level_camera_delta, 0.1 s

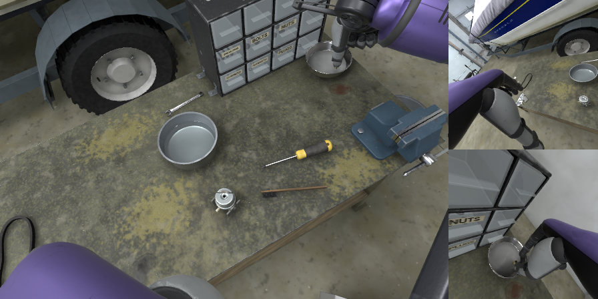R 298 697 700, 0 100 1, 54 0 84, 7, tips 26 58 218, 27 105 219, 11 77 129, -17 71 115, -38 68 104. L -98 326 -10, 0 100 0, 96 0 -29, 168, tips 26 18 216, 37 -182 218, 7 -183 219, -22 -184 213, -49 -181 180. Camera 771, -10 87 48, 99 11 0

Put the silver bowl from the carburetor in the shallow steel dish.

R494460493501495501501t500501500i500500500m500499501r500500500l500500500 L500500500500500500500
